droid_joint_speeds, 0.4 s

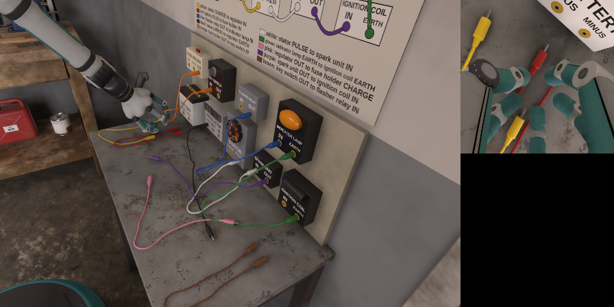R joints -9 23 119 101 -12 23, 664 40 51, 61 -12 -79, -42 -89 -19, 35, tips 0 -26 147, 24 -8 147, 15 20 147, -15 21 147, -25 -8 147. Torso joints 563. Base. Camera 216 -711 553, 59 55 -59, 71 -70 5

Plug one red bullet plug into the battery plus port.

[0.01, 0.10, -0.12, -0.63, -0.04, 0.61, 0.77, 0.000, 0.000, 0.000, 0.000, 0.000, 0.000, 0.000, 0.000, 0.000, 0.000, 0.000, 0.000, 0.000, 0.000, 0.000, 0.000, 0.000, 0.000, 0.000]
